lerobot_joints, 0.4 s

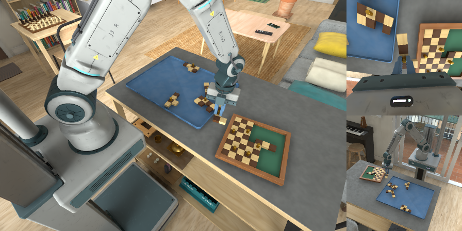R joints 37 36 5 112 -6 32 -44, 456 -258 94, 0 0 -100, 27 -96 0, 10. Torso joints 580. Base. Camera -40 -448 637, 50 44 -74, 64 -77 -3
{"j1.pos": 36.7, "j2.pos": 36.4, "j3.pos": 4.7, "j4.pos": 111.7, "j5.pos": -5.6, "j6.pos": 32.2, "j7.pos": -44.0, "grip.pos": 9, "t1.pos": 580.0, "forward.pos": 0.0, "left.pos": 0.0, "turn_left.pos": 0.0}

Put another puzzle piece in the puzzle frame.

{"j1.pos": 36.2, "j2.pos": 38.8, "j3.pos": 0.5, "j4.pos": 106.3, "j5.pos": -0.4, "j6.pos": 34.9, "j7.pos": -33.3, "grip.pos": 0, "t1.pos": 580.0, "forward.pos": 0.0, "left.pos": 0.0, "turn_left.pos": 0.0}
